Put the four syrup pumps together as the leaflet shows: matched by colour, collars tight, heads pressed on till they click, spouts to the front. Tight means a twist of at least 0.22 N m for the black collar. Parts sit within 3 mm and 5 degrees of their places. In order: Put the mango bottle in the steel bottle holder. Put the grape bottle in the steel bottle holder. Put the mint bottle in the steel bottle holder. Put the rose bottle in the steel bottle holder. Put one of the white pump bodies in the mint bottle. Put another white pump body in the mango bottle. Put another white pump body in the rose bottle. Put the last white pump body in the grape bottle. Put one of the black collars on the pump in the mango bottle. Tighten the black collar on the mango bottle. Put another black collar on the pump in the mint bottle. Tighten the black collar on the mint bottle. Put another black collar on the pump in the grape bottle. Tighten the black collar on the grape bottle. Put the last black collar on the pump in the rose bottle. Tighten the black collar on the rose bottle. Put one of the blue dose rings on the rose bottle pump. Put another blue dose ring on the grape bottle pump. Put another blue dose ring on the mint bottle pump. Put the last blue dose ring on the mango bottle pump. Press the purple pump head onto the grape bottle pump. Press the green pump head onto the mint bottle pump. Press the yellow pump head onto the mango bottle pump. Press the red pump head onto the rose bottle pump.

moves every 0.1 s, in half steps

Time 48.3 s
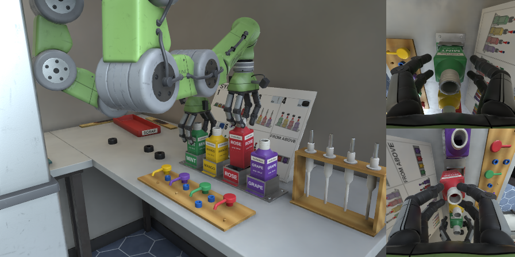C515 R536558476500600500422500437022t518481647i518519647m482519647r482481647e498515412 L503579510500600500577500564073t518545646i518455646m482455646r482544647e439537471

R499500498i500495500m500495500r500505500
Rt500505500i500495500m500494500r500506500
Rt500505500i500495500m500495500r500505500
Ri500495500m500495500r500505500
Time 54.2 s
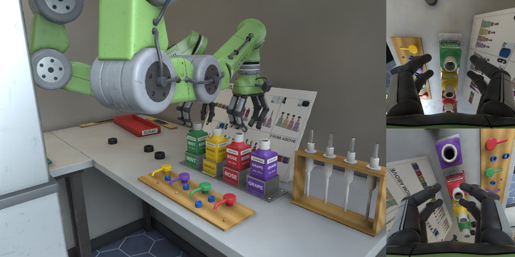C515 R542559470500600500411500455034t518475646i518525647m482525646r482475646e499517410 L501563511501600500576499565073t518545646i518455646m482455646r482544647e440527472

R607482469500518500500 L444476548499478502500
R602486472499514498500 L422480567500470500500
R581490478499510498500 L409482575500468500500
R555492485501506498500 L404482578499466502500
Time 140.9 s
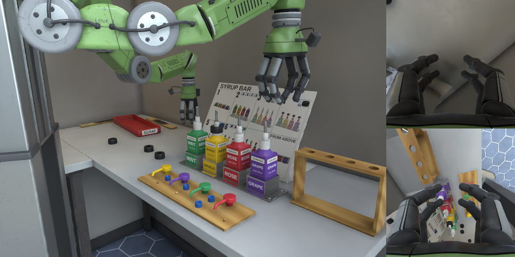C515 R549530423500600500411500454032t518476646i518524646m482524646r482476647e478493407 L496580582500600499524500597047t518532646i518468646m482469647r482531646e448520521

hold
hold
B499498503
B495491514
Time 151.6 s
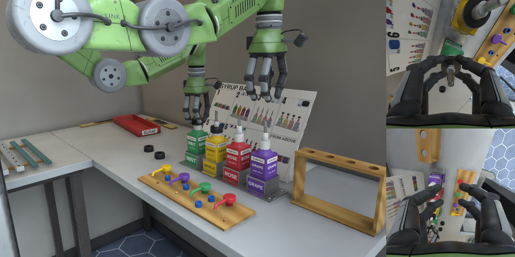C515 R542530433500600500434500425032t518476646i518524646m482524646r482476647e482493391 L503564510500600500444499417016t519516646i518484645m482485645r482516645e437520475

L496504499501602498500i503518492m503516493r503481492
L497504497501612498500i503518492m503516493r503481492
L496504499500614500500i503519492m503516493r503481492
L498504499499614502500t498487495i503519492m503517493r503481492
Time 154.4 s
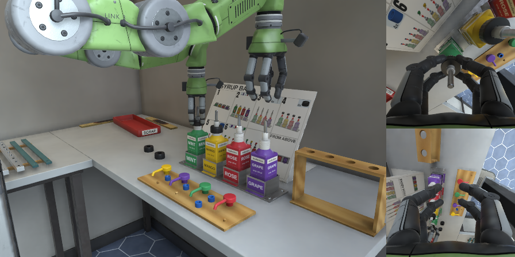C515 R542530433500600500434500425032t518476646i518524646m482524646r482476647e482493391 L503564510500600500489500401015t519516645i518484645m482485645r482516645e435502474

Li503523489m503521491r503476489
L498502499i503523489m504521491r503476489
Li503523489m504521491r503477489
L498500499i504523489m504521491r503477489
Li504523489m504521491r504477489
Li504523489m504521491r504477489
Li504523489m504521491r504477489
Lt499490496i502514494m502513495r502485494
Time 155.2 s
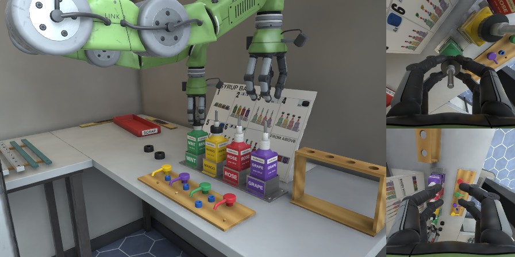C515 R542530433500600500434500425032t518476646i518524646m482524646r482476647e482493391 L503564510500600500487500401015t519516645i518484645m482485645r482516645e434502474

L496502499500496500500t500498499i500503499m500502499r500497499
L496502499500492500500t500501500i500499500m500499500r500501500
L498502499500490500500t500502500i500499500m500499500r500501500
L498502499500486500500t499502500i500498500m500498500r500502500
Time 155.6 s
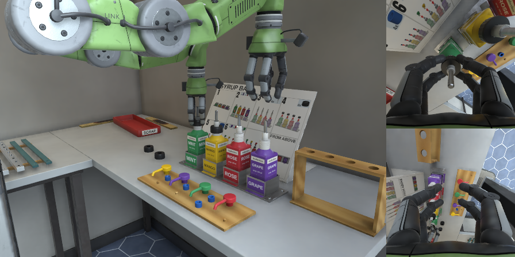C515 R542530433500600500434500425032t518476646i518524646m482524646r482476647e482493391 L503564510500600500491500400019t520518645i518483645m482483645r482518645e434502474

L496502499500476500500t499502500i500498500m500498500r500502500
L496500499500454500500t499507500i500493500m500492500r500507500
L498500499500418500500t499508501i500491501m500491501r500508501
L498498499500392500500t500508501i500491501m500492501r500509501
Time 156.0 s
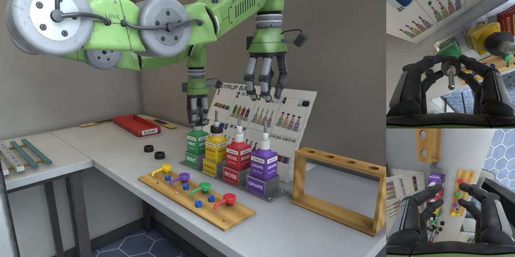C515 R542531433500600500434500425032t518476646i518524646m482524646r482476647e482493391 L503565510500600500528500404031t519524646i518477645m482477645r482523646e434504474

L499498498500384500500t500503501i500496501m500496501r500504501
L499498498502382501500
L499498498502384501500t500499500i500501500r500499500
L498498499500382500500
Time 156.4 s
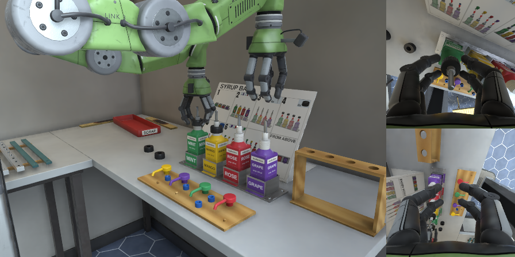C515 R542530433500600500434500425032t518476646i518524646m482524646r482476647e482493391 L503565510500600500592500460038t519527647i518473646m482473646r482527646e435508474

L498498499500382500500
L498498499500382500500
L498498499500384500500
L496498499500382500500
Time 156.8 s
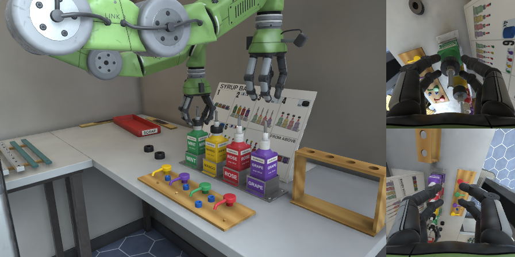C515 R542531433500600500434500425032t518476646i518524646m482524646r482476647e482493391 L503565510500600500589500546037t519527646i518473646m482473646r482527646e435511474

L498498499502382501500
L499498498502382501500
L499500498500384500500
L498500499500384500500
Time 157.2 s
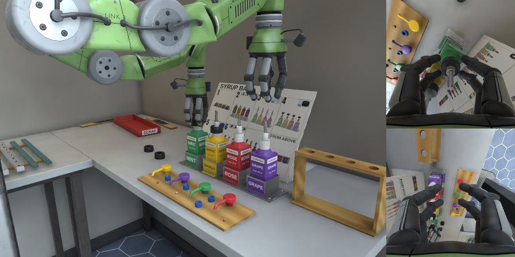C515 R542530433500600500434500425032t518476646i518524646m482524646r482476647e482493391 L503565510500600500520500598037t519527646i518473646m482473646r482527646e435515474

L498498499500382500500
L498498499500382500500
L498498499500384500500
L498498499500384500500
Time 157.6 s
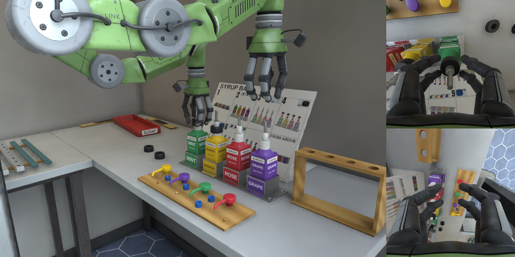C515 R542531433500600500434500425032t518476646i518524646m482524646r482476647e482493391 L503564510500600500446500584037t519527646i518473646m482473646r482527646e436517474

L498498499500382500500
L498500499500382500500
L498498499500382500500
L498498499500382500500
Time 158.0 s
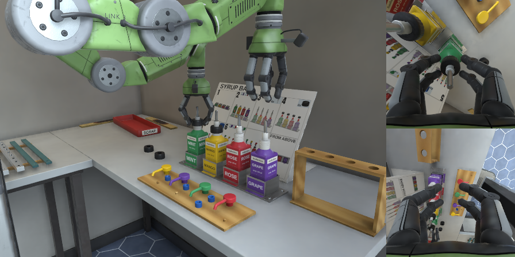C515 R542531433500600500434500425032t518476646i518524646m482524646r482476647e482493391 L503564510500600500400500500037t519527646i518473646m482473646r482527646e436520475

L498498499500382500500
L499498498500384500500
L499498498502384501500
L498498499502402501500
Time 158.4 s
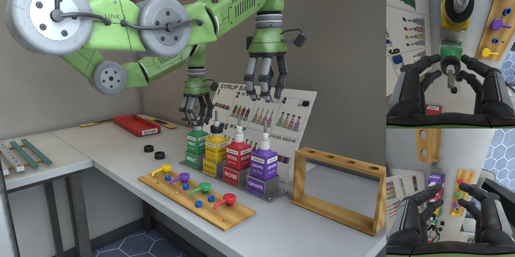C515 R542531433500600500434500425032t518476646i518524646m482524646r482476647e482493391 L503564510500600500437500423037t519527646i518473646m482473646r482527646e437522475

L496500499500446500500
L498498499501484498500
hold
L498498499500500500500
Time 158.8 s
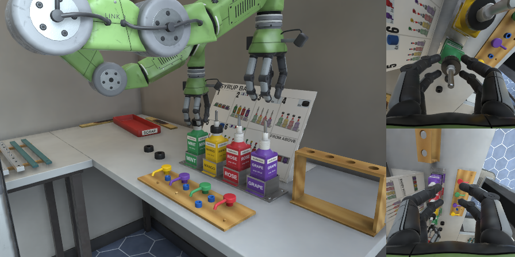C515 R542531433500600500434500425032t518476646i518524646m482524646r482476647e482493391 L503564510500600500457500410037t519527646i518473646m482473646r482527646e437523475

hold
hold
L499498498500504500500t500496500i500504500m500504500r500496500
L499500498500506500500t500490500i500509500m500510500r500490500
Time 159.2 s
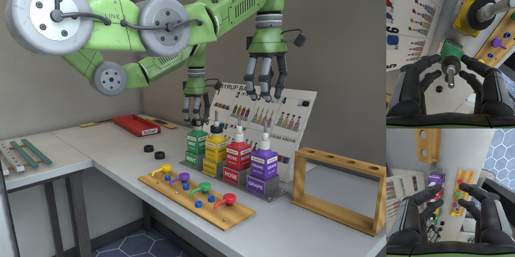C515 R542531433500600500434500425032t518476646i518524646m482524646r482476647e482493391 L503564510500600500456500410036t519526646i518474646m482474646r482526646e437522475

L498500499500508500500t500496499i500505499m500506499r500494499
L498500499500516500500t500487496i500519494m500519494r500481494
L498502499500552500500t500497500i500502500m500502500r500498500
L496502499500590500500t500500501
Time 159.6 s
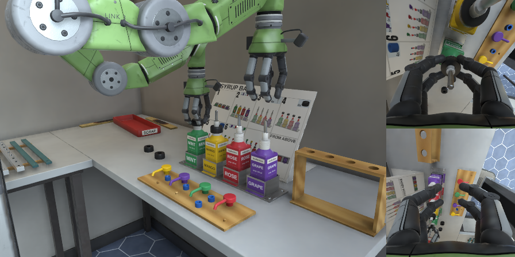C515 R542531433500600500434500425032t518476646i518524646m482524646r482476647e482493391 L503565510500600500440500420019t519518645i518483645m482483645r482517645e437522475

L496502499500608500500t500491497i500514495m500514495r500485495
L498504499500612500500t500480490i500530485m500530485r500469484
L498502499500612500500t500476488i500535481m500534481r500465480
L498500499500612500500t499479489i500531483m500530483r500468482
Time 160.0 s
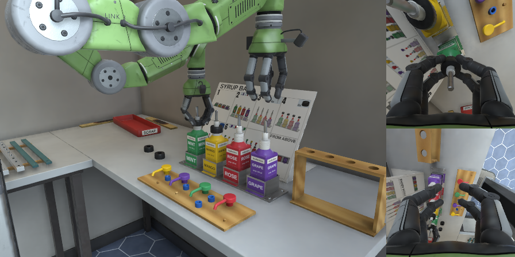C515 R542531433500600500434500425032t518476646i518524646m482524646r482476647e482493391 L503565510500600500402500480016t519516645i518484645m482485645r482516645e436521475

L498500499498612499500t499481491i500530485m500528485r500469484
L498500499500612500500t499482491i500529485r500470484
L496500499500612500500t499482492m500527486r500471485
L498500499500612500500i500528486
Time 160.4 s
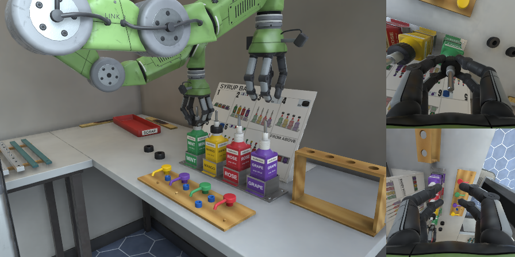C515 R542530433500600500434500425032t518476646i518524646m482524646r482476647e482493391 L503565510500600500427500568015t520516645i518484645m482485645r482516645e436519475

L498500499500612500500
L498500499500612500500
L498500499500612500500t499483492m500526487r500472486
L498500499500612500500
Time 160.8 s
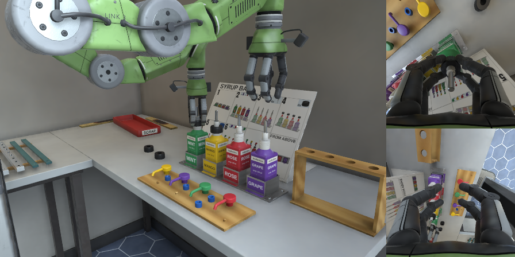C515 R542531433500600500434500425032t518476646i518524646m482524646r482476647e482493391 L503565510500600500492500600015t520516645i518484645m482485645r482516645e435517474

L498500499500612500500
L496500499502612501500
L498500499502612501500i501527486m501525487
L498500499500612500500
